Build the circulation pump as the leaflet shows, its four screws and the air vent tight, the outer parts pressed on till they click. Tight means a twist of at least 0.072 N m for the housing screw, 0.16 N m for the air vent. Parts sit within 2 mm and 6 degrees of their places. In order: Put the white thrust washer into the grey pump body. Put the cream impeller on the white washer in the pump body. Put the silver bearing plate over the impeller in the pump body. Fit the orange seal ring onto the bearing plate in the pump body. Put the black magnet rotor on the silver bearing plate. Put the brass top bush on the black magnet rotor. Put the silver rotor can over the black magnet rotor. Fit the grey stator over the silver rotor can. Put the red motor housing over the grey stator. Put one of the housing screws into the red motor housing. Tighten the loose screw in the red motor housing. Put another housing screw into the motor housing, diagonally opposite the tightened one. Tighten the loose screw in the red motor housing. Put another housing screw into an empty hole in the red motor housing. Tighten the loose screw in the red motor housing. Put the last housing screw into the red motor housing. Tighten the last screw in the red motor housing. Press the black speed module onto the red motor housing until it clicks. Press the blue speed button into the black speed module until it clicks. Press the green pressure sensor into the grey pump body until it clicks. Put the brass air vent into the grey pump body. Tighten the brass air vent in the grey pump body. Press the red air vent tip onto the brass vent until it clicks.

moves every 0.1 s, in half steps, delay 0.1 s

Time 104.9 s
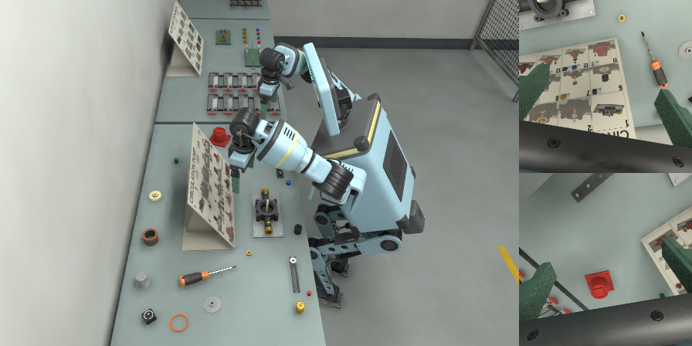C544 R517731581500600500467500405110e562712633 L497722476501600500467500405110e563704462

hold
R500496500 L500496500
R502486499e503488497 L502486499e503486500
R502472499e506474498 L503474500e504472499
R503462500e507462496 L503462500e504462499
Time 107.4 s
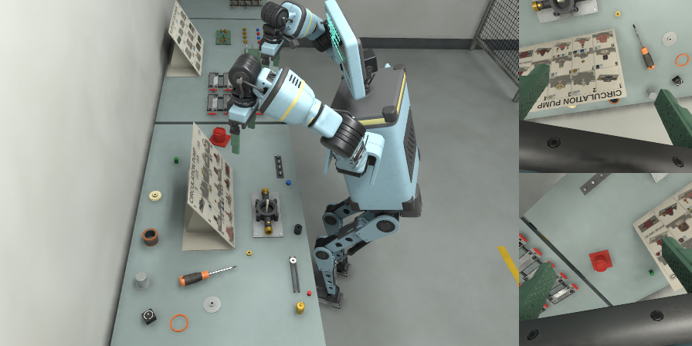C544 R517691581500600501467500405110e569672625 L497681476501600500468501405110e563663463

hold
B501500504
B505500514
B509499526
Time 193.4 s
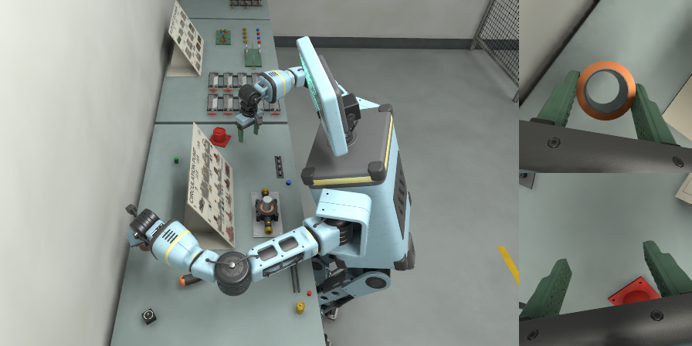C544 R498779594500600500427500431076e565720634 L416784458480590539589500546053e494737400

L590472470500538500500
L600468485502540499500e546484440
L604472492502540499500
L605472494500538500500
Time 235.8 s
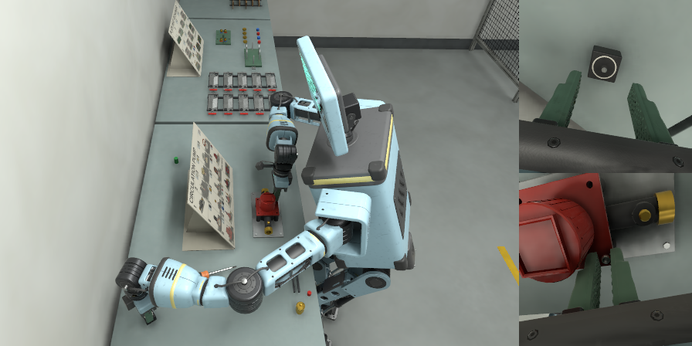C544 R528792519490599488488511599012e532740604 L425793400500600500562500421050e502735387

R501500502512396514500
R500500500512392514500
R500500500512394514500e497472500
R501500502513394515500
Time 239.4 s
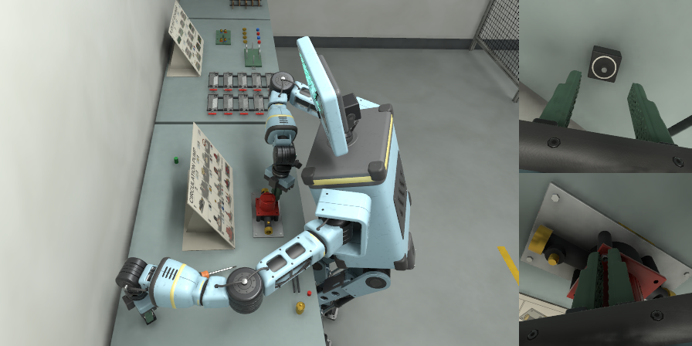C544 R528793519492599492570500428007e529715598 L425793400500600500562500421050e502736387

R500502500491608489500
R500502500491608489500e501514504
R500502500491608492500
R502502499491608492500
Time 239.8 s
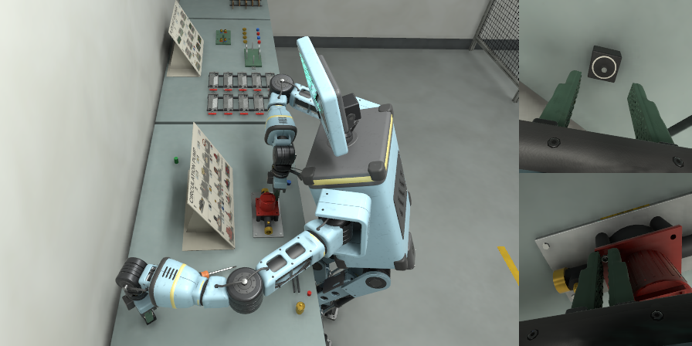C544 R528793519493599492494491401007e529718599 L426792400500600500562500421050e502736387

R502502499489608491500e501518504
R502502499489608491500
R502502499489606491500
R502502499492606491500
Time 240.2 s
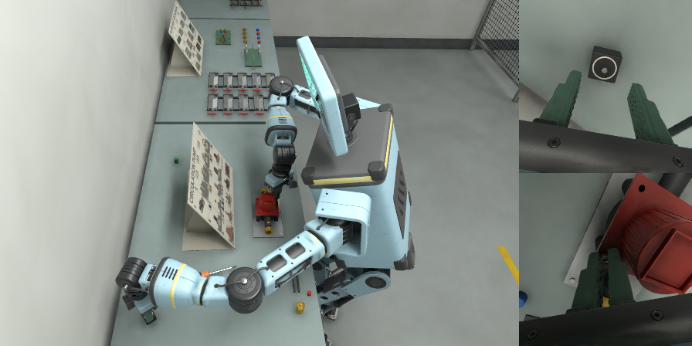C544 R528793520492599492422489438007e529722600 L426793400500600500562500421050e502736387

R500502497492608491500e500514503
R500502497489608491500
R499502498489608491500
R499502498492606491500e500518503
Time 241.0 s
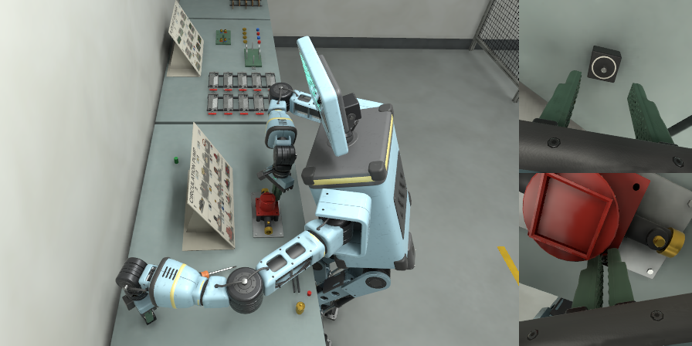C544 R528793519493599491444503583007e530730601 L426793400500600500562500421050e502736387

R497502500495562494500
R497500500497522500510
R497496500494504505505
R500494500491492508500
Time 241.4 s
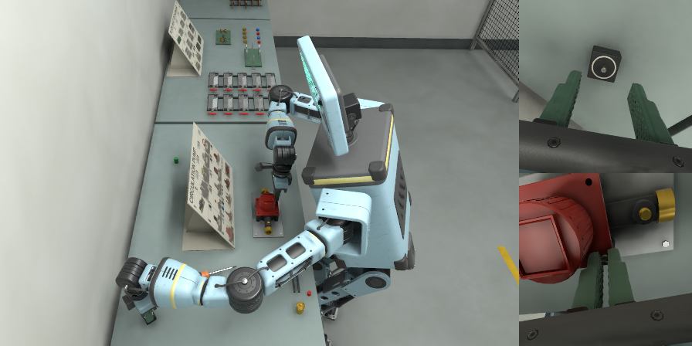C544 R528793519492599491489508599013e530732601 L426793400500600500562500421050e502735387

R503494503496452511500
R503496503506412513500e502478506
R501498502512396514500
R500500500513394515500e497474497
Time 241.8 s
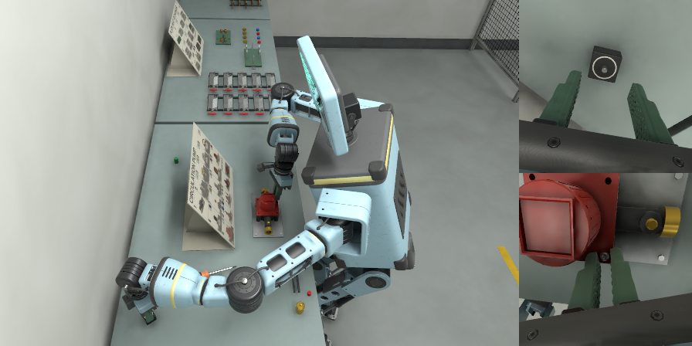C544 R528792520489598486455507589012e532730604 L426793400500600500562500421050e502736387

R500500500512394514500
R500500500512394514500
R500500500512394514500e499474496
R500500500512394514500
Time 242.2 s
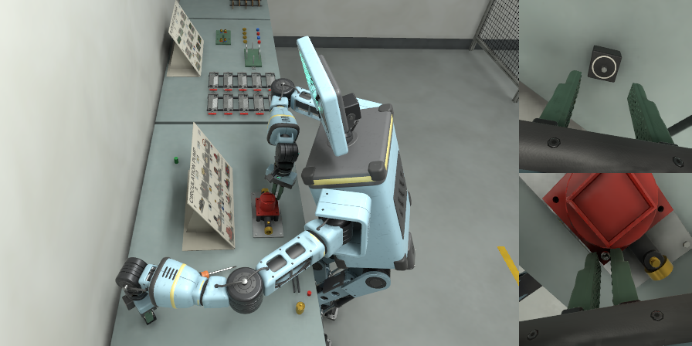C544 R528792520489598487405493529012e531726604 L426793400500600500562500421050e502736387

R500500500513392515500
R500500500513392515500e499476496
R500500500512394514500
R500500500513394512500
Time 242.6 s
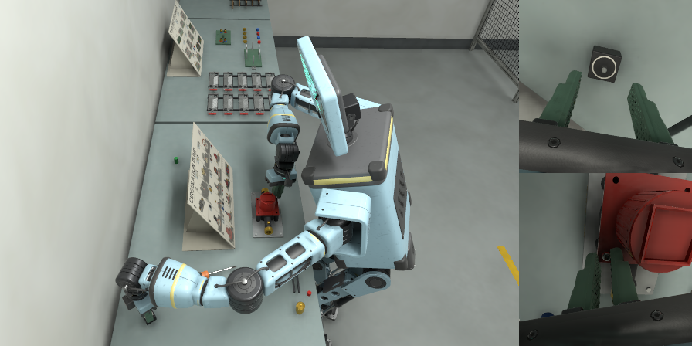C544 R528792520488598487415483450012e531720603 L426793400500600500562500421050e502736387

R500500500515394514500e498478494
R500498500512392514500
R500498500512392514500e502478496
R500500500512394514500
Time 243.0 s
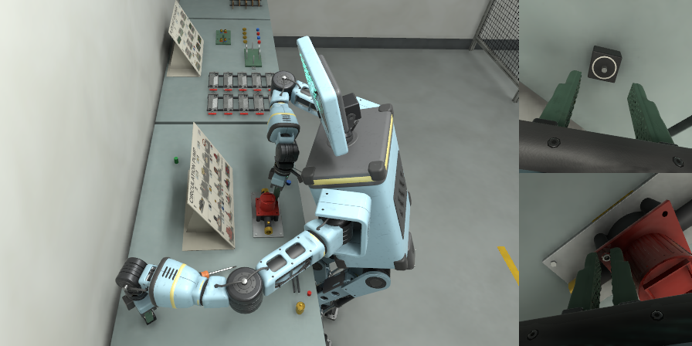C544 R528792520489598487481485403012e531716602 L426793400500600500562500421050e502736387

R500500500513394515500e500478487
R500500500513394515500
R500500500512392514500
R499500498513392512500e499482490
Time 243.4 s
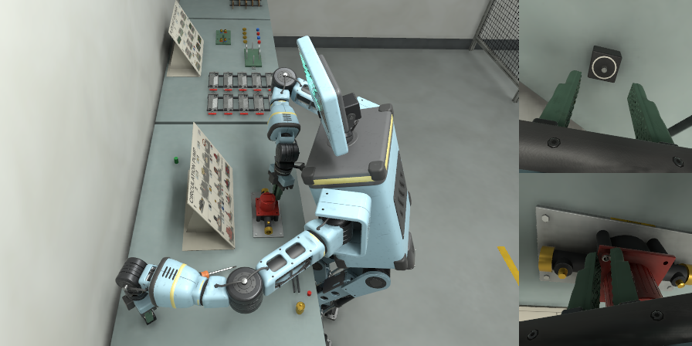C544 R528792520488598487550495414012e531711600 L426793400500600500562500421050e502736387

R497500497513394515500
R497500497512402514500e500480487
R499500498507438508500
R500500500503478503500
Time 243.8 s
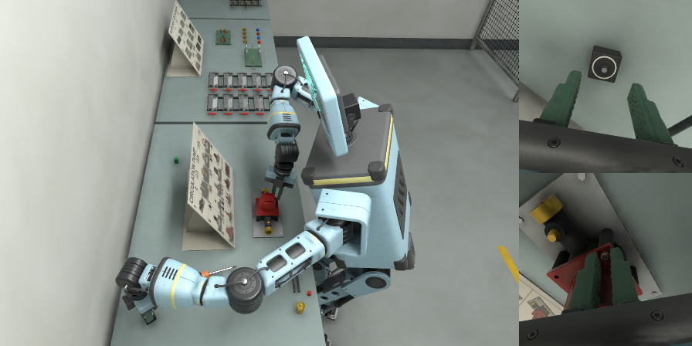C544 R528792519488598487598510485012e531707598 L426793400500600500562500421050e502736387

R500500500
hold
R500500500502500499500
R500506500506500495500
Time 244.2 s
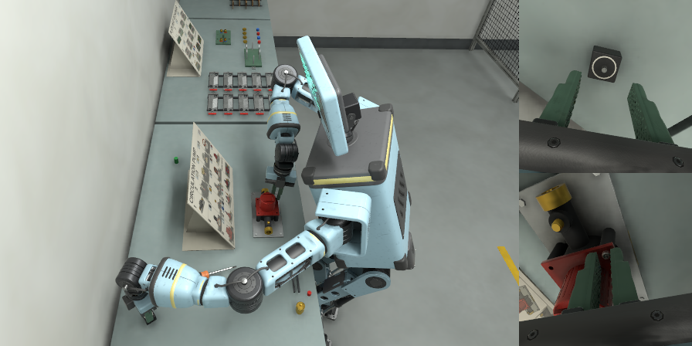C544 R528792519488598487599511495012e531707598 L426793400500600500562500421050e502735387

R500510500511500491488
hold
hold
hold
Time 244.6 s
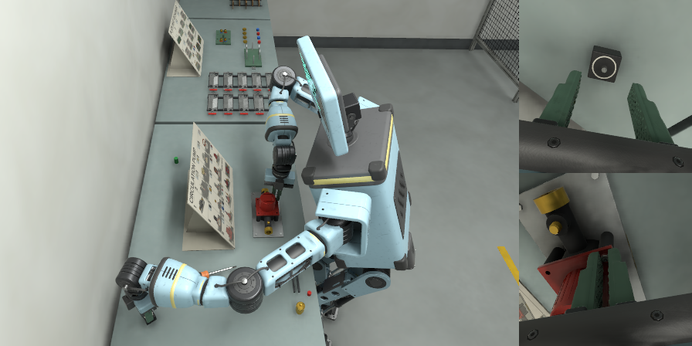C544 R528793519493599492600507496007e530707595 L426793400500600500562500421050e502735387

R500502500500508500500
R500502500497546497500
R500502500493588492500e500506506
R500502500492606491500
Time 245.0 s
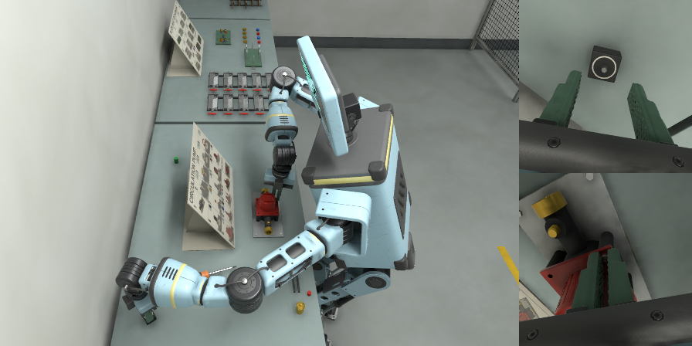C544 R528793519493599492598506481007e530707595 L426793400500600500562500421050e502735387

R500502500492610491500
R500502500492608491500e499510508
R500502500492608491500
R500502500492608491500e500508506
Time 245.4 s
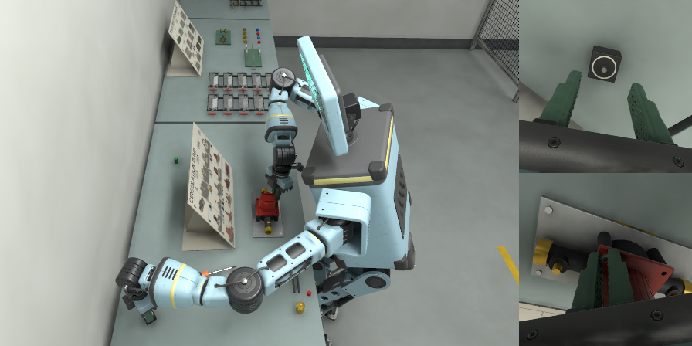C544 R528793519493599493553498416007e529709595 L426793400500600500562500421050e502735387

R500502500491608492500
R502502499491610492500
R502502499491610492500e500512506
R502502499489608491500
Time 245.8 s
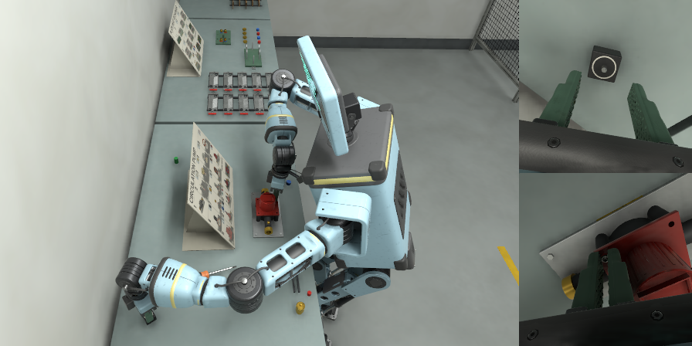C544 R528793520493599493473491404007e529711596 L426793400500600500562500421050e502735387

R502500499491608492500e501510507
R502500499492608491500
R502500499492608491500
R500500497491608492500e500512503
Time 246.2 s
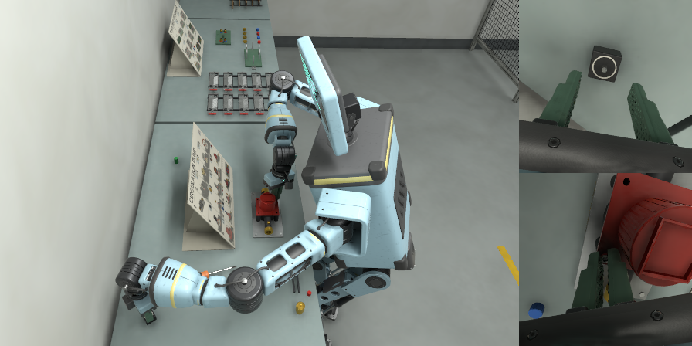C544 R528793520493600493411491455007e529714597 L425792400500600500562500421050e502735387

R500500497491608492500
R499500498491608492500e501512504
R499500498491608492500
R499500498492610491500e500512503
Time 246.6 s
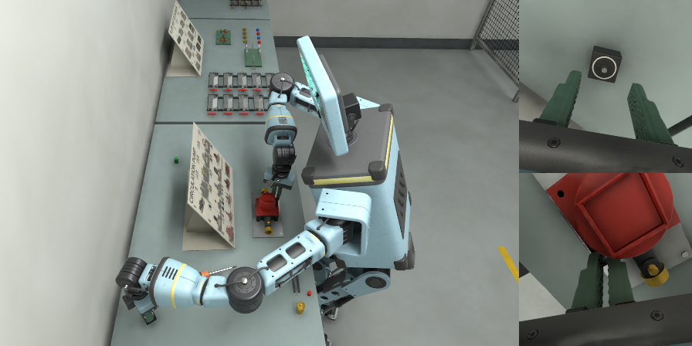C544 R528793520493599492407496535007e529716598 L426792400500600500562500421050e502735387

R499500498492610491500
R499500498492608491500
R499500498492600494500e501512507
R499500498495564497500
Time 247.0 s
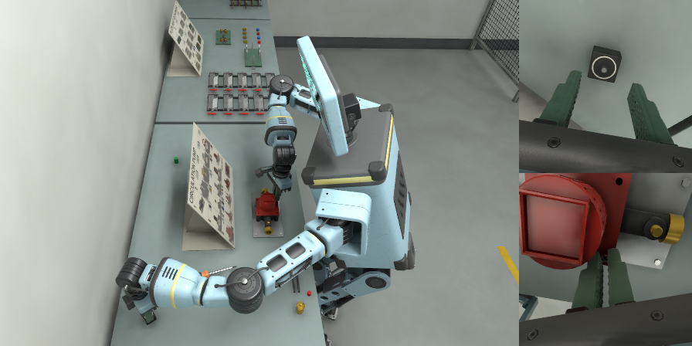C544 R528793519494600492463505593007e529720599 L426793400500600500562500421050e502736387

R497500500497522500510
R497496500493502504505
R500492500489492509500
R504494502496454511500
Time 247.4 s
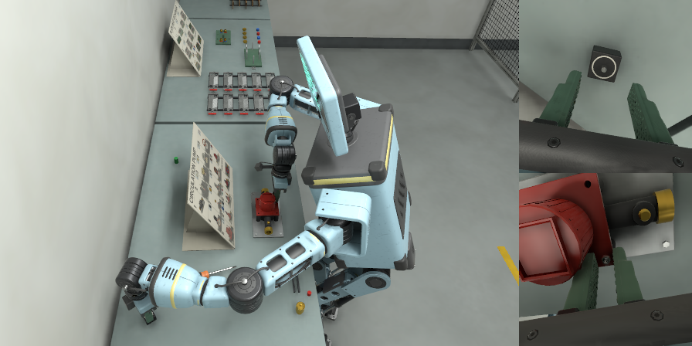C544 R528793519492599490490509599015e530721600 L425793399500600500562500421050e502735387

R504498505506412513500e505480503
R501500502512394514500
R500500500513394515500
R500500500513392515500e500478497
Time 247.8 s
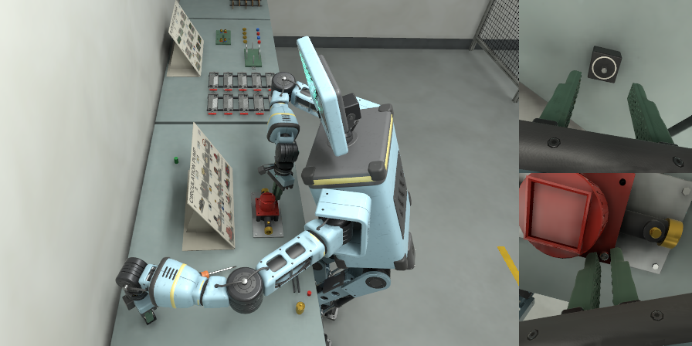C544 R528792520489598487439504579012e531718602 L426793400500600500562500421050e502736387

R501500502512392514500
R500500500512392514500e501476489
R500500500513392515500
R500498500513392515500
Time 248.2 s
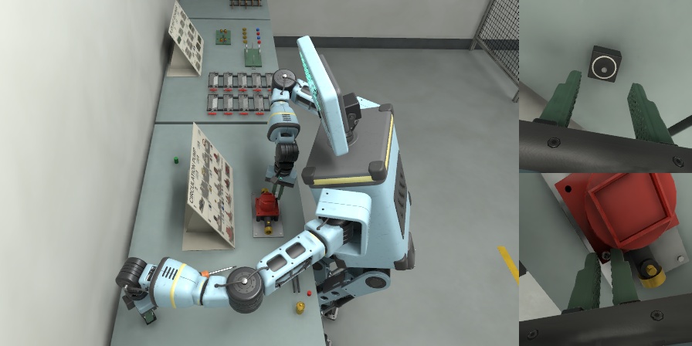C544 R528792520489598487401490509012e531713601 L426793400500600500562500421050e502736387

R500498500512392514500e502482493
R500500500513392512500
R500500500515392514500e499480490
R500500500512392514500
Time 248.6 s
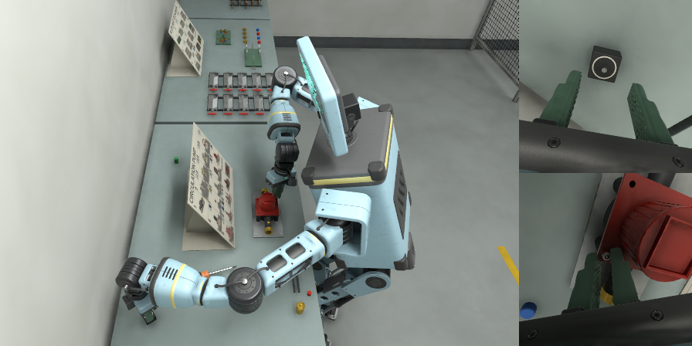C544 R528792520489599487428483433012e531709599 L426793400500600500562500421050e502736387

R500500500512392514500e502480493
R500502500513392515500
R499500498513392515500e501478489
R500500500512394514500
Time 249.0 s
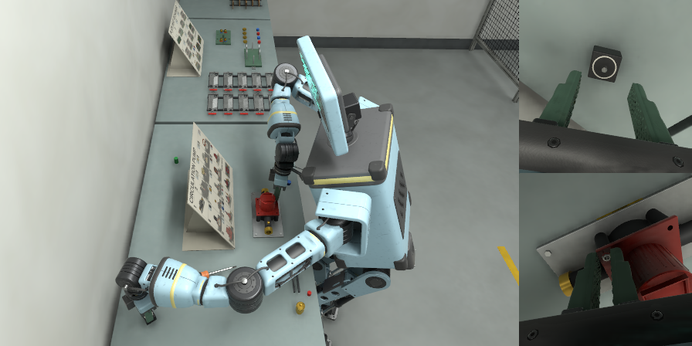C544 R528792520488598487503487401012e532705597 L425792400500600500562500421050e502735387

R500500500512392514500
R500500500513392515500e502480490
R500498500513392515500
R499498498515392514500
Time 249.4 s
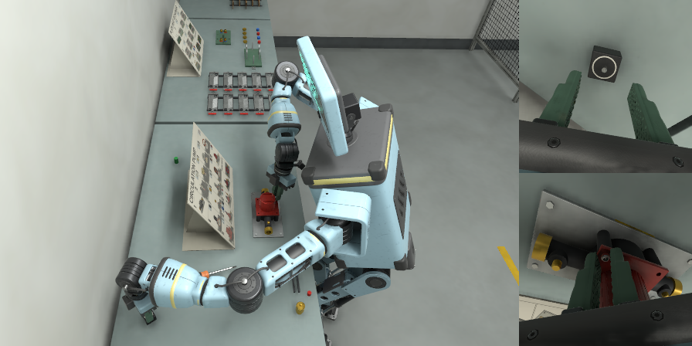C544 R528792520488598486575500434012e532701595 L425793400500600500562500421050e502736387

R496500495512400514500e500484487
R497502497507438508500
R499500498503478503500
hold
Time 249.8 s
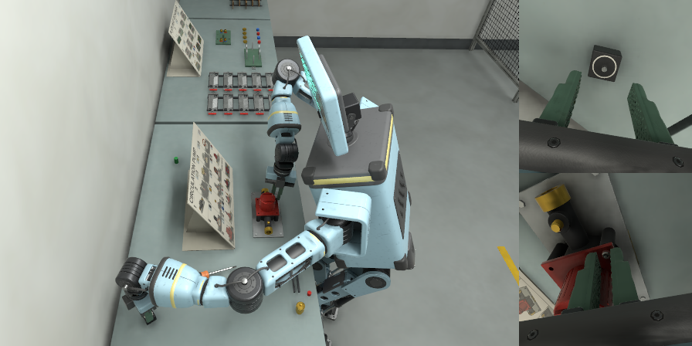C544 R528792519488598487599511496012e532698593 L425792400500600500562500421050e502735387

hold
R501504502506502495500
R501508502512500490488
R500506500509500492500
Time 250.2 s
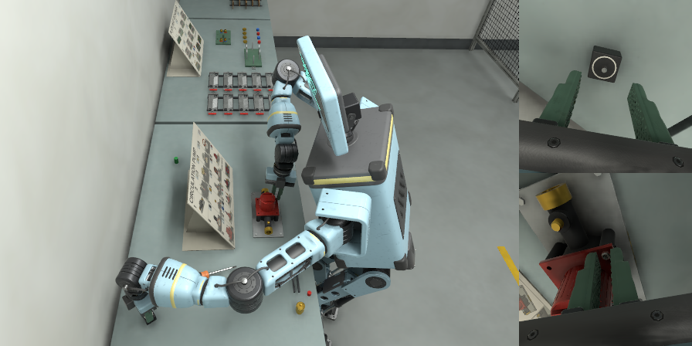C544 R528793519490599489599510498012e532698592 L426793400500600500562500421050e502735387

hold
hold
R500502500499508498500
R500502500497546497500
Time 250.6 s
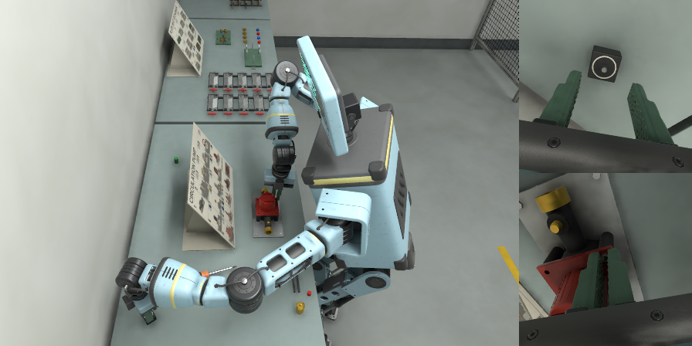C544 R528793519493600493600506498007e531698590 L426793400500600500562500421050e502735387

R500502500495588494500e499502496
R500502500493606492500
R500502500492610491500e500502503
R500502500492610491500
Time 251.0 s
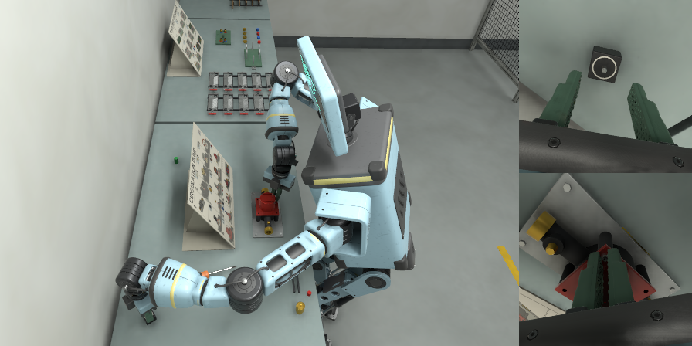C544 R528793519493600493584502446007e530698590 L426793400500600500562500421050e502736387

R500502500492610491500
R500502500492610491500e500504503
R500502500492610494500
R502502499492610494500
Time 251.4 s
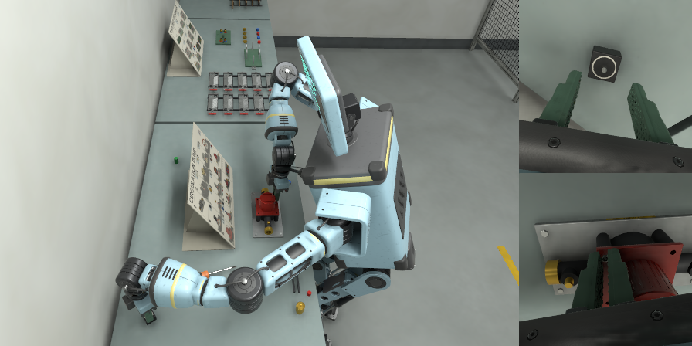C544 R528793520494600493516494402007e530699590 L426793400500600500562500421050e502735387

R502502499492608491500e500502503
R502502499492608491500
R502502499492608494500
R502502499492610494500e500502503
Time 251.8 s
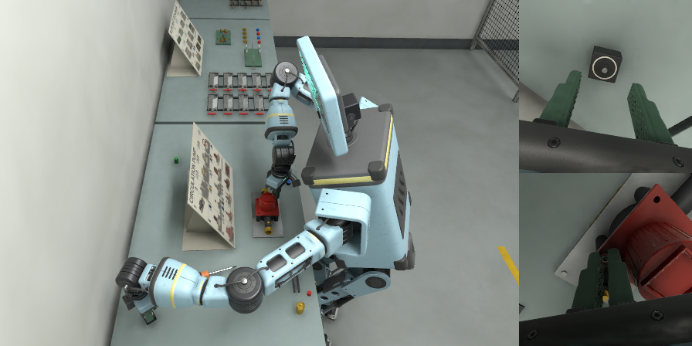C544 R528793520494600494438491422007e530699590 L425793400500600500562500421050e502736387

R500502497491610492500
R500502497491608492500
R500502497491608492500e500502503
R500502497492610491500
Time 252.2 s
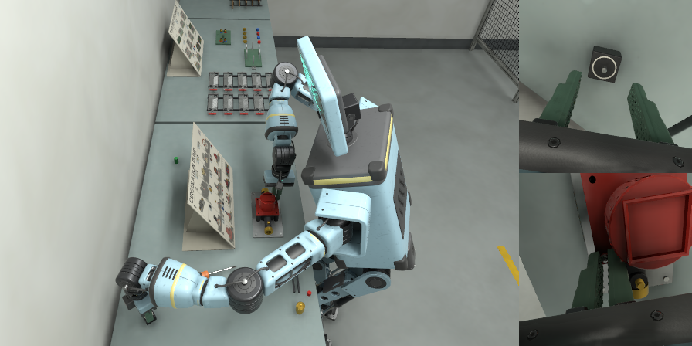C544 R528793520494600493400493494007e530701591 L426793400500600500562500421050e502736387

R500500497493610492500
R499500498493610492500e498506501
R499500498491608492500
R499500498491610492500e501502504
